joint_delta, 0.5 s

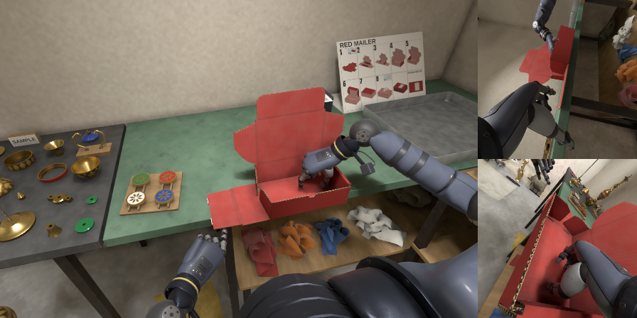R joints 42 21 -41 90 60 -74 -40, 555 -41 858, 15 -1 -99, 19 98 2, 28, tips 14 17 124, 15 76 126, 6 44 74, -10 40 67, -21 39 60. L joints -32 23 20 122 91 -37 -105, 417 297 849, 79 1 -61, -36 81 -45, 71, tips 15 12 123, 16 -104 124, 6 -43 75, -10 -40 66, -21 -39 60. Torso joints 685. Base. Camera 11 282 1444, 77 -14 -62, -22 -98 -4

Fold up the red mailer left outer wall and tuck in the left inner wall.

R489500502481509516479497t505502501i500500500m500500499r500500500l500500500 L575459461371570485340501t500499500i500499499m500500500r500500499l500500500 T499 B500500500
